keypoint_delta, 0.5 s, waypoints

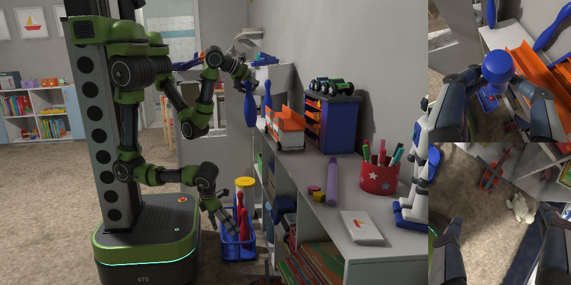R 0 620 876, 39 90 -19, 50 -37 -78, 126, tips 0 -75 146, 12 74 147, -12 74 147. L 146 150 1233, 38 65 66, 87 0 -50, 23, tips 0 19 144, 12 -22 146, -12 -21 146. Camera 998, -2 30 95, 100 6 0

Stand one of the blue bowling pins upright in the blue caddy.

R500500500500500500500500500i500500500 L385706509545505410598504419t500487495i500512496m500512496
